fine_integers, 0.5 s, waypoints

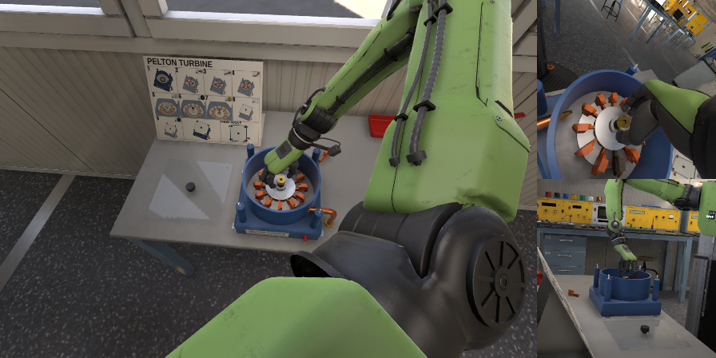R 373 -292 139, 3 -8 -100, 21 97 -7, 40, tips 15 20 124, 24 74 125, 6 74 125, -10 40 66. Base. Head -37 57. Camera 105 -42 707, 43 -33 -84, -61 -80 0
37287,-29228,13864,3281,30814,-1149,3991,1459,1954,12415,2354,7442,12495,630,7449,12515,-1009,4006,6581,0,0,0,-6507,10005

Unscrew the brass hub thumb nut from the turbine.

37299,-29351,13400,11700,29179,57,3992,1469,1964,12416,2351,7449,12492,626,7462,12555,-1013,4042,6514,8,1,1,-6503,10004
